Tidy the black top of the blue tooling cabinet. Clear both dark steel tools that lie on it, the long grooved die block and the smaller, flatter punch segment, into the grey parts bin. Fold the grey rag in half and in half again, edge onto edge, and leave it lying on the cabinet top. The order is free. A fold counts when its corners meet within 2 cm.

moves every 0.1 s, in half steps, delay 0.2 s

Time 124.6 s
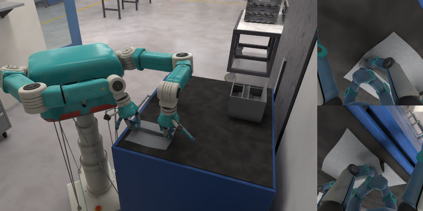C534 R473665451534593487535500594000t500503616i597500607m500514623r517500579e386617437 L506664439500600500466500406000t500502619i600500605m500489620r518500580e523617509

Rt500502498
hold
hold
Rm500485491
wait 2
R500488502 L498490502
R501478504500500498500 L497482505
R499470504 L495474505
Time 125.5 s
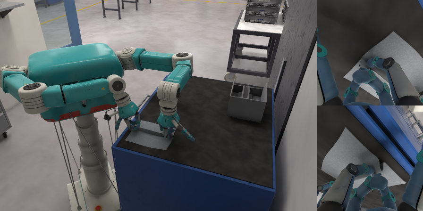C534 R473665451534593487535500594000t500501617i597500607m500512623r517500579e386617437 L506665439500600500466500406000t500502619i600500605m500489620r518500580e523617509

R498466502 L494468503
R498462502 L496460503
R500458502 L498456502
R500456502 L498456502
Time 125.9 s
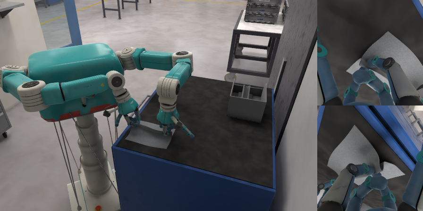C534 R473660452535593487535500594000t500501617i597500607m500512623r517500579e386614437 L505660439500600500466500406000t500502619i600500605m500489620r518500580e523615509

R498456502 L498456502
R498458502 L498458502
R500462502 L498462500
R500468502 L498468500
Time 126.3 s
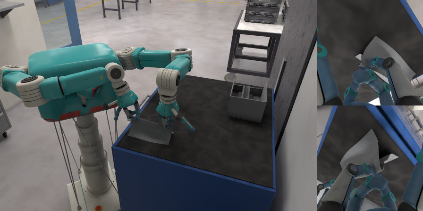C534 R473651452535593487535500594000t500501617i597500607m500512623r517500579e386610438 L505651440500600500466500406000t500502619i600500605m500489620r518500580e522611509

R498474502 L498472502
R498480502 L498478502
R498486502 L500486502
R500492502 L500492502
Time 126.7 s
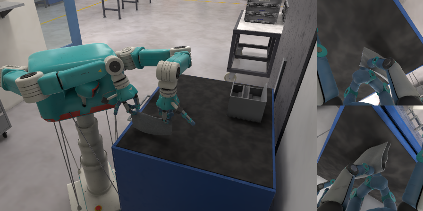C534 R473644452535593487535500594000t500501617i597500607m500512623r517500579e386607439 L505645439500600500466500406000t500502619i600500605m500489620r518500580e521608508

hold
hold
hold
hold
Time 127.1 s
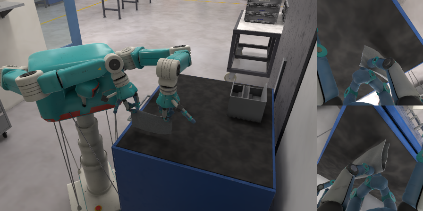C534 R473643452535593487535500594000t500501617i597500607m500512623r517500579e386606440 L505643439500600500466500406000t500502619i600500605m500489620r518500580e520607508

hold
hold
hold
hold
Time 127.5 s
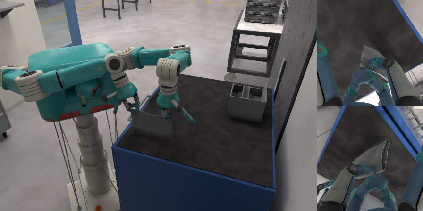C534 R473643452535593487535500594000t500501617i597500607m500512623r517500579e386606440 L505643439500600500466500406000t500502619i600500605m500489620r518500580e520607508

hold
hold
R491496481496500501500 L491498481496500501500
R483498458494500503500 L483498458494500501500
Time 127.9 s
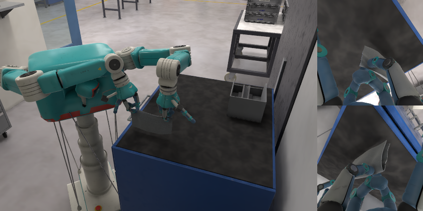C534 R473643452535593487535500594000t500501617i597500607m500512623r517500579e386606440 L505643439500600500466500406000t500502619i600500605m500489620r518500580e520607508

R473500435492500503500 L474498437492502503500
R470500424488500504500e468494475 L470500426488502504500
R469500422486500504500 L469502422486500504500
R472502427486500504500 L470504428486500504500
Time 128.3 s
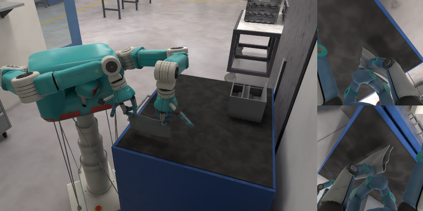C534 R470643443534593484535504594000t500501617i597500607m500512623r517500579e383606437 L502643431498600497465496406000t500502619i600500605m500489620r518500580e516608502

R475510435488500504500 L473510433486500504500
R479516443488500504500 L477516443486500504500m500512494
R483524456490500504500 L483524458490500502500
R488532474492500503500 L490532473492500501500
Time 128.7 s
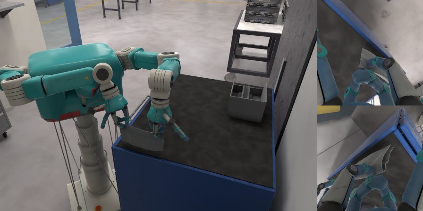C534 R464645427531592475534514593000t500501617i597500607m500512623r517500579e377606432 L496645415495599488465487407000t500502619i600500605m500489620r518500580e506609492

R495534497494500503500 L497534496492500501500
R505528517494500501500 L505530517494500503500
R512518535494500501500 L511516533494500503500
R515510542492500501500 L515508542492500503500
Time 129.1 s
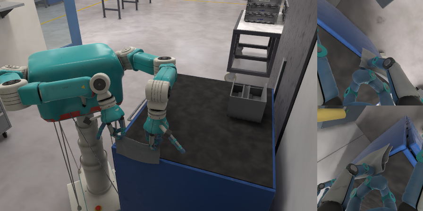C534 R461651420529591470534520592000t500501617i597500607m500512623r517500579e375609430 L493652408493598481466480408000t500502620i600500605m500489620r518500580e504613489

R516506548490500500500 L516506548490500504500
R516508552490500500500 L518508552490500504500
R516508552490498500500 L518510552490500504500
R516508552488498500500e526490526 L518510552490500504500
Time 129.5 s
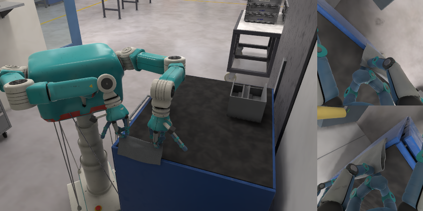C534 R465655428528589465533525591000t500501617i597500607m500512623r517500579e379610432 L496655416491597476466475409000t500502620i600500605m500489620r518500580e515616499

R516508552488498498500 L516508552491500506500
R516508550488498498500 L516508550491500506500
R513508542489498498500 L513508542492500503500
R509506533491498497500 L512504535494500503500
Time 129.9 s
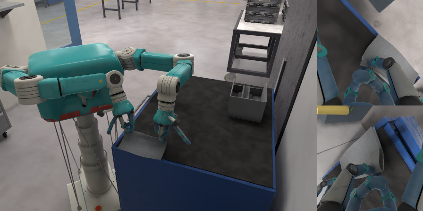C534 R468657439529586458533533589000t500501617i597500607m500512623r517500579e385608438 L500658427489594469467467412000t500503620i600500605m500489620r518500580e526618512

R505502519 L507500519m500512494
Rm500485491 L501498508
hold
hold
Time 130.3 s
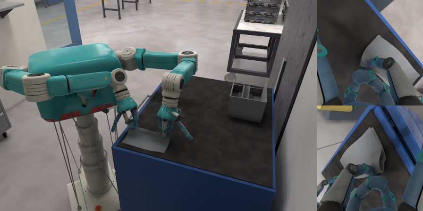C534 R471659446531583453532538587000t500501617i597500607m500512623r517500579e389609442 L503659434487593465468462413000t500503620i600500605m500489620r518500580e530620521

Rt500494503m500502499
Rt500487502m500507499
R498498502t500487502
Rt500487501m500509500
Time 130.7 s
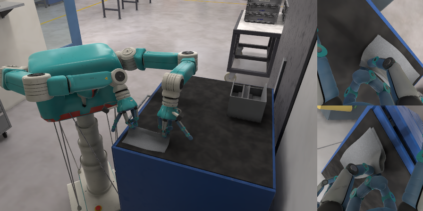C534 R471659446531583453532537587000t500500618i597500607m500512623r517500579e389609442 L503659434487593465468463413000t500503620i600500605m500490620r518500580e530620521

Rt500487500m500510501
Rt500487500m500511501
Rt500490500m500512501
Rm500511501
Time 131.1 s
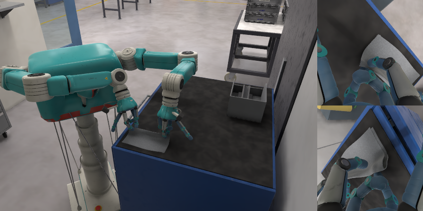C534 R471659446531583453532537587024t500483620i597500607m500520622r517500579e389609442 L503659434487593465468463413000t500503620i600500605m500490620r518500580e530620521

hold
Rt500497501
Rt500495503
hold
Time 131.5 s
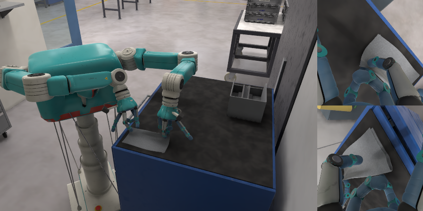C534 R471659446531583453532537587046t500474620i597500607m500533623r517500579e389609442 L503659434487593465468463413000t500503620i600500605m500490620r518500580e530620521

hold
Lt500504500m500494503
Lt500513502m500489502
Lt500513502
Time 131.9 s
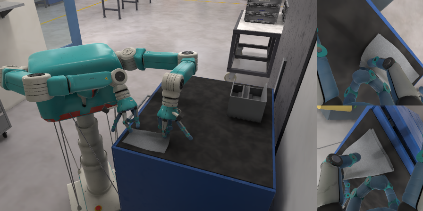C534 R471659446531583453532537587052t500469623i597500607m500534623r517500579e389609442 L503659434487593465468463413000t500503620i600500605m500490620r518500580e530620521

Lt500513501m500490501
Lt500513500m500488501
Lt500512499m500488501
Lm500488501
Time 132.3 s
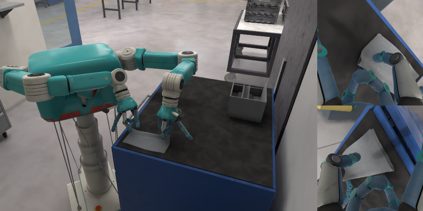C534 R471659446531583453532537587052t500469623i597500607m500534623r517500579e389609442 L503659434487593465468463413025t500517621i600500605m500478622r518500580e530620521

hold
Lt500501500
Lt500502501
Lt500503502
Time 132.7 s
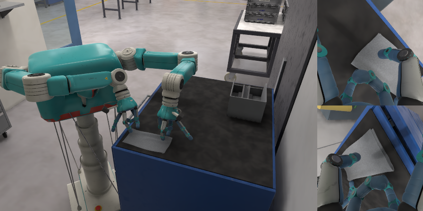C534 R471659446531583453532537587052t500469623i597500607m500534623r517500579e389609442 L503659434487593465468463413048t500527620i600500605m500466623r518500580e530620521

Lt500504502
R498496502 L500498502t500503502
R491494506 L510496498
R479492509 L520494497
R475490510 L522492497
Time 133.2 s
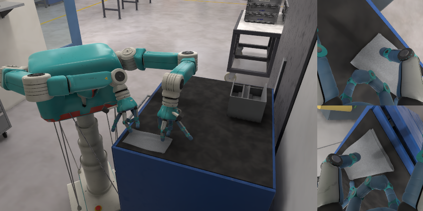C534 R471659446531583453532537587052t500469623i597500607m500534623r517500579e389609442 L503659434487593465468463413053t500531623i600500605m500465623r518500580e530620521

R473490510 L524492498
R473490510 L524488498502500498500
R475488508 L520484501504500497500
R474476502506500499500 L515476504508500497500
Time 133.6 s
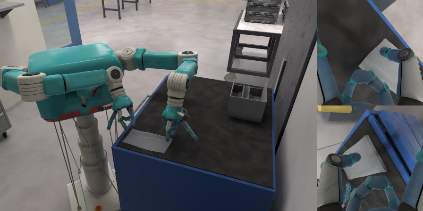C534 R465658448531583453532537587052t500469623i597500607m500534623r517500579e386607439 L508658433487593465468463413053t500532623i600500605m500465623r518500580e530620521

R471464497514502498500 L511466508513500494500
R468454491520502497500 L506456511519500493500
R468450487522502497500 L502450514521500493500
R472452488520500497500 L501450516521500491500
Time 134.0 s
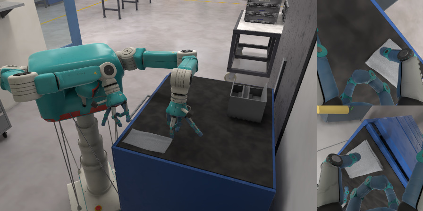C534 R460652448532585458533531589052t500469623i597500607m500534623r517500579e381605436 L512653434490596472467471410053t500532623i600500605m500465623r518500580e529617519

R478462491516500497500 L499456516519500493500
R487478496510500498500 L498474511512500496500
L501488504
R501496504
